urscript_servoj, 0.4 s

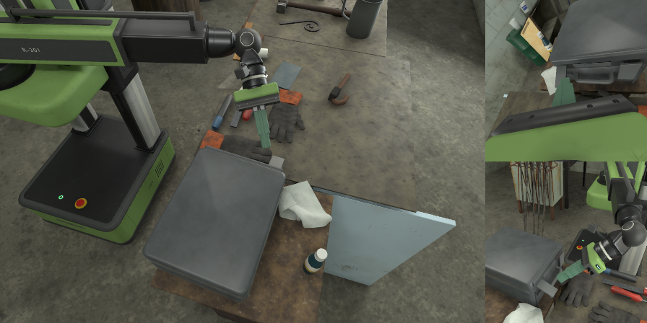R joints -104 176 -53 -77 -82, 54 778 123, 70 41 -59, 32 -91 -25, 0. Torso joints 434. Camera 487 841 702, -52 -15 -84, -28 96 0
servoj([-1.8238, 0.176, -0.9240, -1.3478, -1.4234])
rq_move(255)
set_torso([0.434])

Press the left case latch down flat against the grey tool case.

servoj([-1.7546, 0.216, -0.7376, -1.3284, -1.5093])
